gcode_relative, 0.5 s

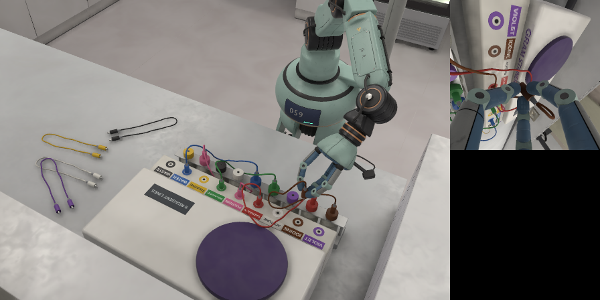R 673 229 234, 65 -30 -70, 65 -24 72, 12, tips 0 -16 147, 12 4 147, -12 4 147. Base. Camera 1360 392 1027, -62 -35 -70, -50 86 1

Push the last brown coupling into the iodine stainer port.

G91 G1 X5.3 Y-0.6 Z-33.5 A0.4 B1.0 C-1.2 S0.0
